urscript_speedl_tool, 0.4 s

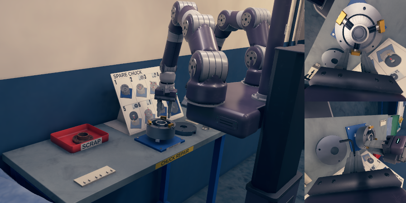R 194 473 1483, -47 71 -53, -47 -71 -53, 5. L 91 506 1404, 0 100 0, -98 0 21, 37. Base. Camera 616, 2 30 95, 100 -7 0

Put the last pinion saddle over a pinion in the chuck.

speedl(in_tool([0.000, 0.000, 0.000, 0.00, 0.00, 0.00]), a=5) # right
rq_move(255) # right
speedl(in_tool([0.013, 0.010, -0.063, 0.14, -0.08, -0.20]), a=5) # left
rq_move(161) # left
set_base([0.000, 0.000, 0.000])
